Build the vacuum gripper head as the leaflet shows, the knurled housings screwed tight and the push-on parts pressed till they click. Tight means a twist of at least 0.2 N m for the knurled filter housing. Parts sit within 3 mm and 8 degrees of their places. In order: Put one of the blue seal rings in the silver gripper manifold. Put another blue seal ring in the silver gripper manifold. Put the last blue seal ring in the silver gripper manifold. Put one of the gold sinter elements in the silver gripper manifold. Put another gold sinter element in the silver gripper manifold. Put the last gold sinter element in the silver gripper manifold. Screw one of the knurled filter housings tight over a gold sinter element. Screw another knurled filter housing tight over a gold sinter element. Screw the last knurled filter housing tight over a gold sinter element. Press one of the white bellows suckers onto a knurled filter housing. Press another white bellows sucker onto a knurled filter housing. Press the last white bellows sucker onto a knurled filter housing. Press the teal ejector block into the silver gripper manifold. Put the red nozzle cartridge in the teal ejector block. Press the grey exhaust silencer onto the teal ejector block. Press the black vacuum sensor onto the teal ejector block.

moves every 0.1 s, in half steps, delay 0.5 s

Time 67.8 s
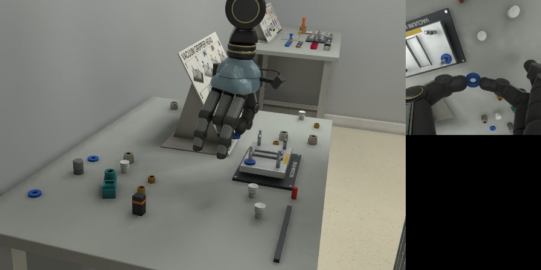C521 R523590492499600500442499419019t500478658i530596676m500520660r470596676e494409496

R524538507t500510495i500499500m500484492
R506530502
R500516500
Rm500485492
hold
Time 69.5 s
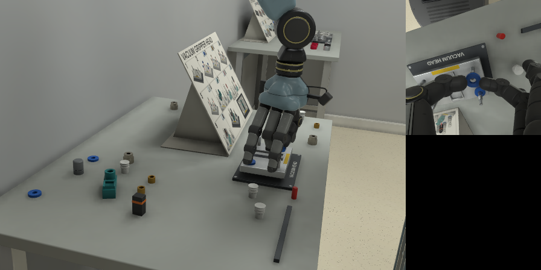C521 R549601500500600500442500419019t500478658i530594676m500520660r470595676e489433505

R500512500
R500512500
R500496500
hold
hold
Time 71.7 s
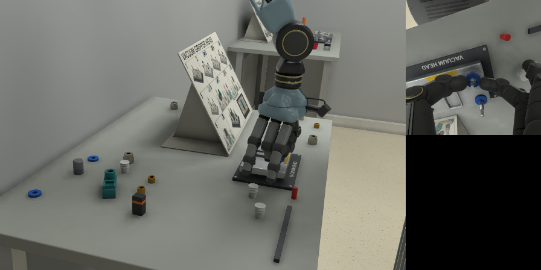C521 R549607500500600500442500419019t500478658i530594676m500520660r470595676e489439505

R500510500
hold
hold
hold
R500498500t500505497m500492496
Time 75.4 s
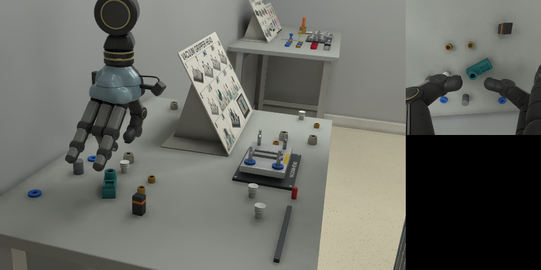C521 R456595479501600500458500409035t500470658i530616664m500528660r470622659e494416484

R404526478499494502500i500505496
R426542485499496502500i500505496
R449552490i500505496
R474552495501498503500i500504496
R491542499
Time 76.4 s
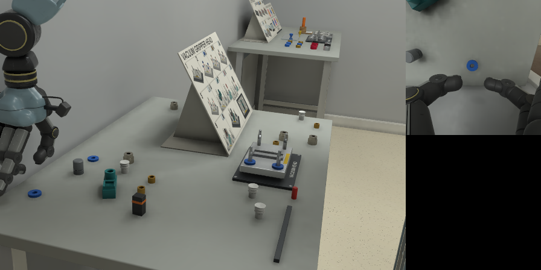C521 R413606470501600501466501406035t500470658i530622659m500528660r470622659e493453483

R503512502
R507524504i500503497
R505536503
R502540501i500503497
R502540501
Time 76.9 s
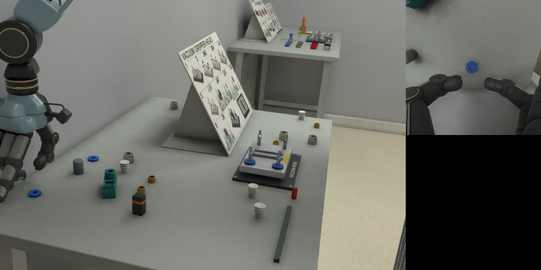C521 R413608470500600500466500406035t500470658i530622659m500528660r470622659e493456483

R502534501
R500526500
R500516500i500503497
R500508500
hold
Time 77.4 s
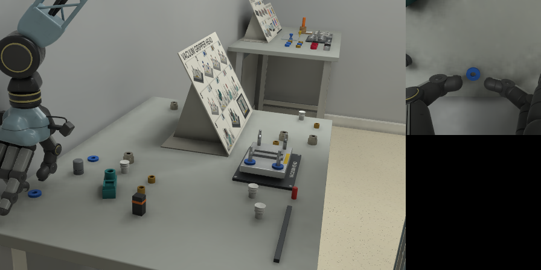C521 R414616470500600500466501406035t500470658i530621660m500528660r470622659e494463484

Ri500501499
hold
Rt500502500i500505495m500498500
R500502500t500505500i500505495m500495500
R501502498t500509500m500491500
R501502498t500509500m500495500
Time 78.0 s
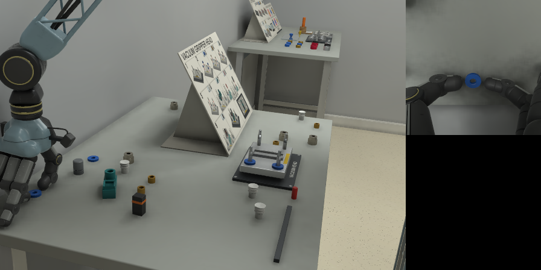C521 R414621470500600500466500406035t500470658i530620661m500528660r470622659e496471485

Rt500503500m500495500
Rt500499498i500504496m500495497r500502498
Ri500503498m500494497r500500499
Rt500501498i500502498m500493497r500499500
Ri500501499m500495499
R502500501t500503499i500499501r500501499
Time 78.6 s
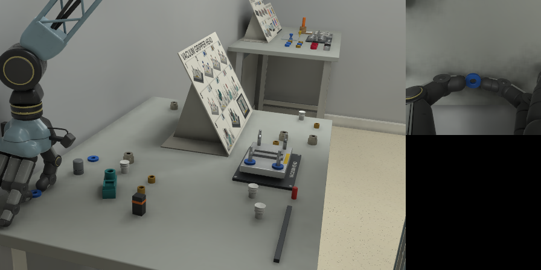C521 R414621470500600500466500406022t500476658i530620661m500522660r470622659e496471484

R502496501i500496503
R502486501t500503499i500497502
R500472500t500504499i500499501m500496499r500502498
R500454500i500498501m500495498r500502498
R503440502t500505498i500496503m500494497e489426491
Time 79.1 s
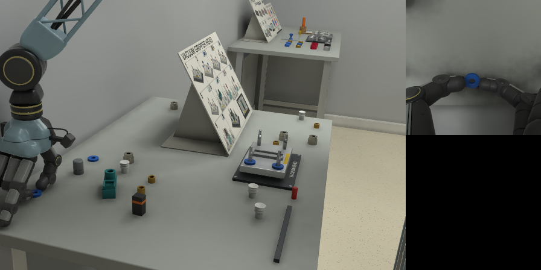C521 R414621470500600500466500406021t500475657i530621660m500519659r470619662e496471484

R508422506500502500500t500505498i500498502m500492497r500503498e486406488
R518410509t500506498i500497502m500491496
R536408519501506498500r500502498
R553418528499508497500t500507497i500499501m500489495
R573438538499510497500i500497502r500498501
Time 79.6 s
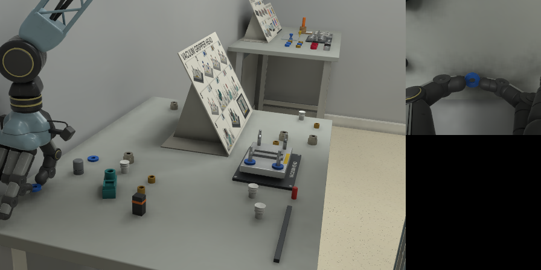C521 R414617470500600500466500406020t500476657i530619662m500519660r470616664e494464484

R586460547499512497500t500508496m500488494r500495504
R598482550501514498500i500498501m500487494r500493505
R601494550501514498500t500509496i500497502m500486493r500493505
R602500548501514498500i500495503
R601502550499514497500t500510495i500494504m500485492r500496502
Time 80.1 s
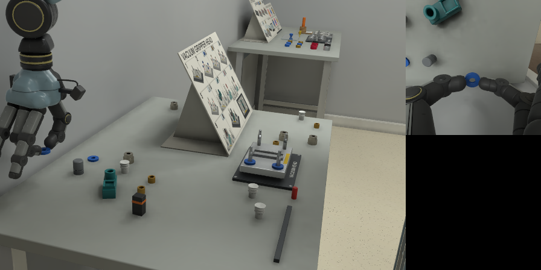C521 R421595473499600500463500407019t500476658i530614666m500519660r470617664e492434483

R599502553499514497500i500494503m500484492r500496502
R598502555499514497500t500511494i500494503m500483491r500495503
R596500551501514498500i500495503r500493504
R598500550501514498500t500511495i500493503r500493504
R598500550501514498500t500510495m500484492
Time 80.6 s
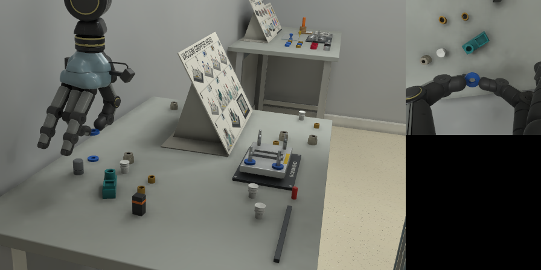C521 R446589486499600500452499412019t500476658i530609669m500519660r470609669e494414489

R597500552499514497500r500496502
R597500552499514497500i500498501m500485492
R598500550500514500500t500509495r500497501
R600500549500514500500m500486493
R600500549501514498500r500498501e503506576
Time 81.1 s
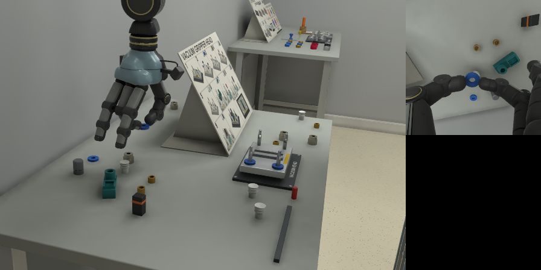C521 R469590498499600500442500418019t500476658i530601673m500519660r470602673e494407499

R598502550499514497500e504512582
R598502550499514497500e506516585
R600500549500514500500e508518586
R600500549500514500500e511522589
R597504549500514500500
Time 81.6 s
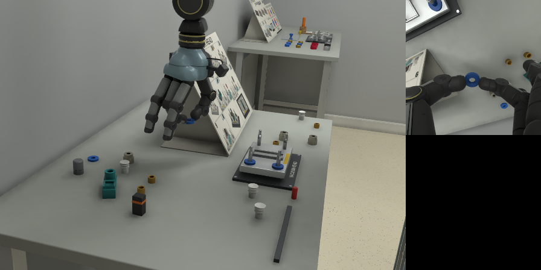C521 R497590512499600500431500427019t500476658i530595676m500518660r470596676e494405515

R591510548500512500500m500487493
R579520540500510500500
R563528532500508500500
R537536520501506498500
R514536507
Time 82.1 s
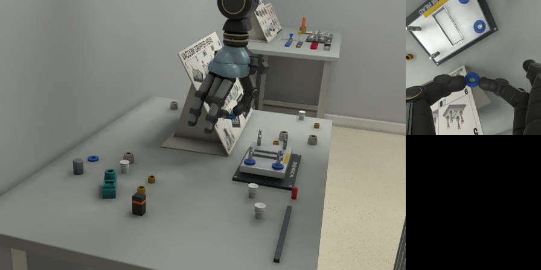C521 R523590525500600500423500436019t500476658i530595676m500518660r470595677e496409537

R501526498
hold
hold
hold
hold
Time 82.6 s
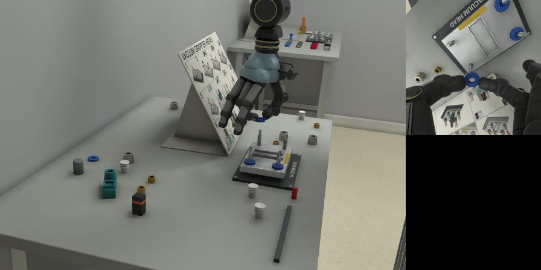C521 R541596535500600500417500443019t500476658i530595676m500518660r470595677e499421555

R501502503
R502506504
R503510502
R502512501
R500512500499500502500
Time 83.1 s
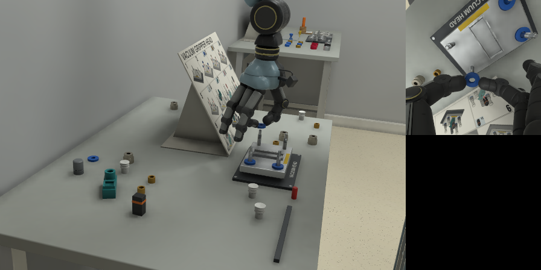C521 R541599534500600500417501444019t500476658i530595676m500518660r470595677e498424554

R498510499
R500510500
R500510500
R500512500
R500512500
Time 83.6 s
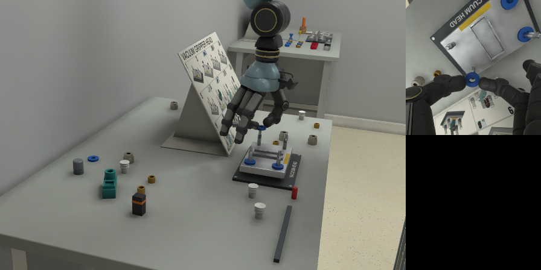C521 R541601535501600500417501444019t500476658i530595676m500518660r470595677e498426555

R500512500
R500510500
R500510500
R500512500
R500512500
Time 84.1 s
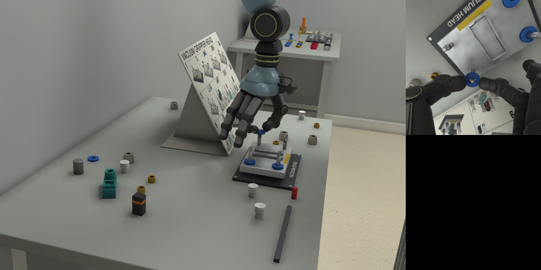C521 R541604535500600500417500444019t500476658i530595676m500518660r470595677e498429556

R500512500
R503510499
R503510499
R500510500
R500512500
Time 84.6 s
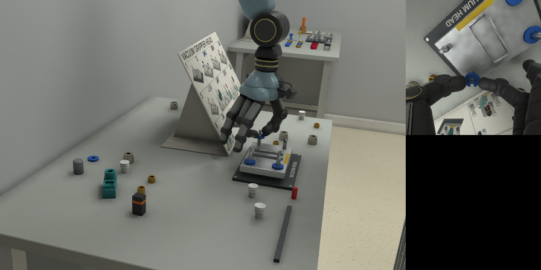C521 R541607535500600500417500444019t500476658i530595676m500518660r470595677e498433556

R500512500
R500512500
hold
hold
hold
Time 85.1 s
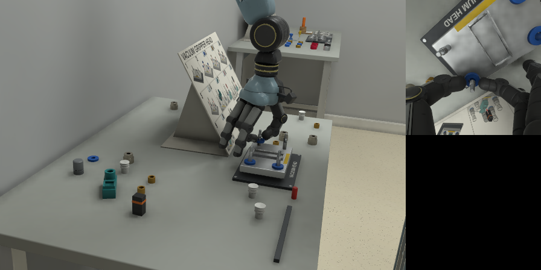C521 R541610535500600500417500444019t500476658i530595676m500518660r470595677e497436556

Rt500505498m500492497
R500498500t500501500m500499500
Rt500499500m500501500
R502498501
R502498501t500498500m500502500
R500496500t500496500i500512494m500505500r500512493
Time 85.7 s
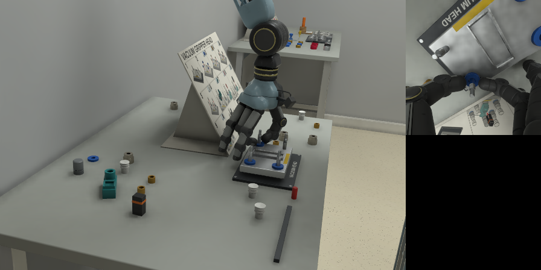C521 R541612535500600500417500444019t500476658i530595676m500518660r470595677e497438556

R500486500t500494500i500520489m500508500r500517491e501484503
R500476500i500520488m500507499r500517490e503474507
R499460502t500497499i500516489r500516489e504458505
R494446498500498500500i500511491r500512491e501442491
R476444486500492500500i500507494m500501500r500510492e493432464
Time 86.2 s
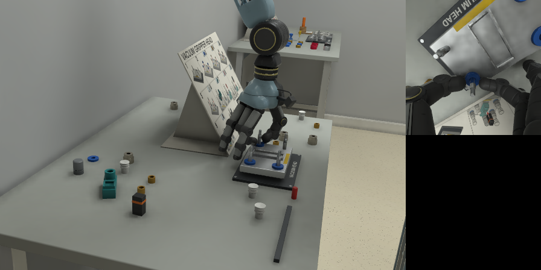C521 R541611535500600500417500444021t500475658i530595676m500519661r470595677e497437556

R451454473500484500500i500504496e485432435
R425468458502478501500r500503497e480440410
R409482449503472499500i500502499e479452393
R404490449503470499500e482460392
R403494451502470501500r500503497e488470399
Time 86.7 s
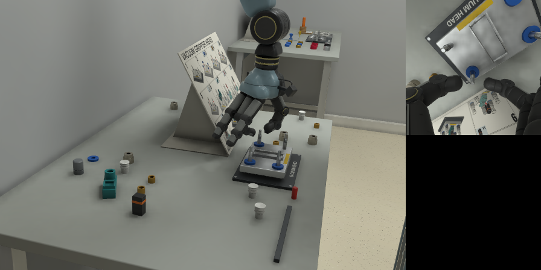C521 R541603535500600500418500443034t500470658i530620661m500527660r470619662e498429556

R402498452501470503500e491474408
R401500454500468500500r500504496
R399502460500466500500
R398504466501464503500
R398506476501464503500r500503497
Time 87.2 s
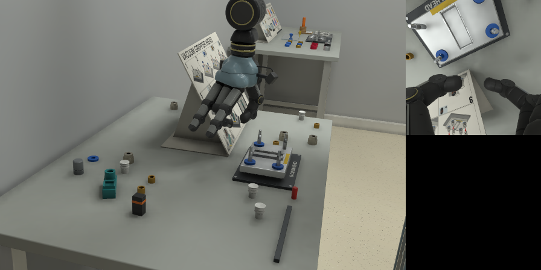C521 R522596525499600501431500428035t500469657i530625657m500528660r470622660e494415534

R399506486501464503500
R400508499501464503500r500503497
R403510506501462503500
R404510511499462502500
R406510512499462502500
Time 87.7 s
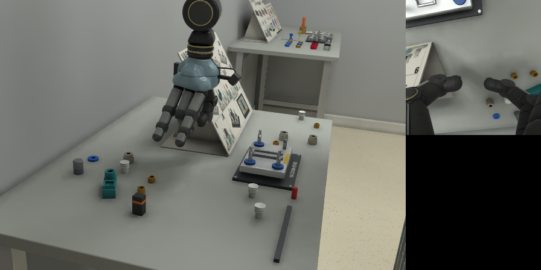C521 R499596514499600501453500412035t500469657i530625657m500528660r470622659e492411513

R407512518501464503500r500503497
R408514516501464503500
R411518518501464503500
R414518518499466502500r500503497
R427522519499470502500e497550537
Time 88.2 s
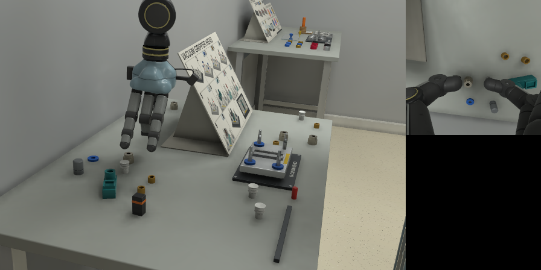C521 R470598512497600500488500401035t500469657i530625657m500528660r470621660e492415512

R438522514498474503500r500503497
R454524508499480504500r500503497
R470524506501488503500r500506495
R486516503
R496506499r500507493
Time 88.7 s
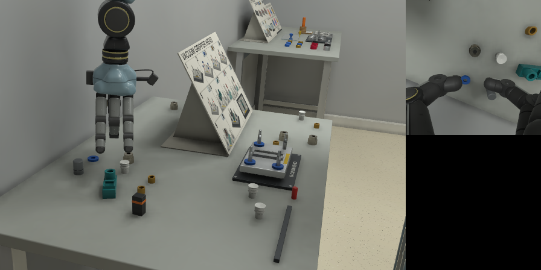C521 R449602516496600500518500402035t500469657i530625657m500528660r470620661e490425523

R498498499499500502500r500503497
Rr500502498
hold
R500502500r500504496
R499512497
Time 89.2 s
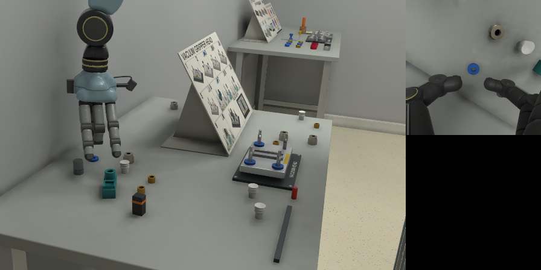C521 R436608519496600498536500407035t500469657i530625657m500528660r470622660e490436528

R499526497
R499538497r500503497
R501544498
R498540499
R500536500r500503497
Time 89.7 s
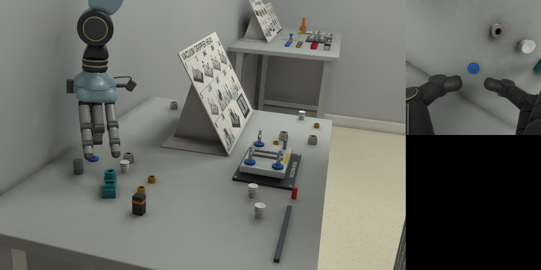C521 R436608519495600498536500407035t500469657i530625657m500528660r470622659e490436528

R500526500
R500518500
Rr500503497
hold
hold
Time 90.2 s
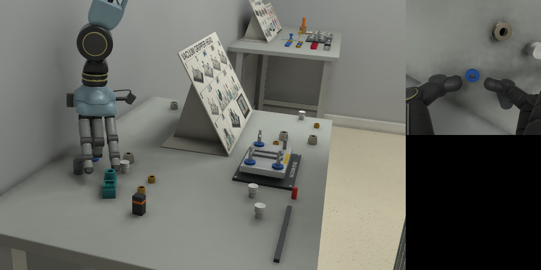C521 R435617519496600498536500407035t500469657i530625657m500528660r470621660e490445528

R502502501t500504500m500497500r500505495
R502504501t500507500m500493500
Rt500510500m500490500
Rt500502500i500499501m500496499r500505496
Rt500507497i500495504m500489495r500502498
